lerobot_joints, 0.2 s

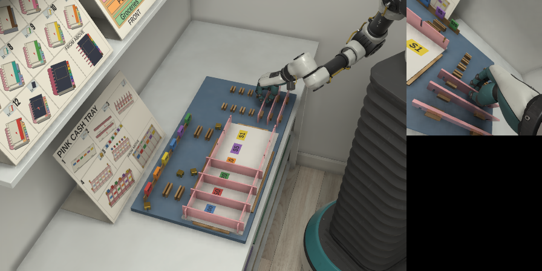R joints -23 27 115 -15 -72 69, 320 -422 54, 6 -9 -99, 62 -78 10, 0, tips 15 39 124, 24 53 125, 5 53 125, -10 40 61, -21 39 55. Torso joints 457. Base. Camera 1239 682 1261, -36 -62 -70, -85 52 -2
{"j1.pos": -22.7, "j2.pos": 26.6, "j3.pos": 115.3, "j4.pos": -15.4, "j5.pos": -72.0, "j6.pos": 68.7, "grip.pos": 0, "thumb_x.pos": 14.8, "thumb_y.pos": 39.0, "thumb_z.pos": 123.6, "index_x.pos": 24.0, "index_y.pos": 53.2, "index_z.pos": 125.4, "middle_x.pos": 5.5, "middle_y.pos": 53.3, "middle_z.pos": 125.0, "ring_x.pos": -10.1, "ring_y.pos": 40.1, "ring_z.pos": 61.0, "little_x.pos": -20.8, "little_y.pos": 39.2, "little_z.pos": 55.3, "t1.pos": 457.1, "forward.pos": 0.0, "left.pos": 0.0, "turn_left.pos": 0.0}

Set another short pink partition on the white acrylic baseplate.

{"j1.pos": -22.7, "j2.pos": 26.7, "j3.pos": 115.5, "j4.pos": -15.3, "j5.pos": -72.2, "j6.pos": 68.7, "grip.pos": 0, "thumb_x.pos": 16.3, "thumb_y.pos": 52.9, "thumb_z.pos": 118.7, "index_x.pos": 22.4, "index_y.pos": 46.6, "index_z.pos": 123.0, "middle_x.pos": 5.2, "middle_y.pos": 47.2, "middle_z.pos": 121.6, "ring_x.pos": -10.1, "ring_y.pos": 41.2, "ring_z.pos": 58.5, "little_x.pos": -20.8, "little_y.pos": 39.2, "little_z.pos": 53.4, "t1.pos": 457.1, "forward.pos": -0.1, "left.pos": -0.1, "turn_left.pos": 0.0}
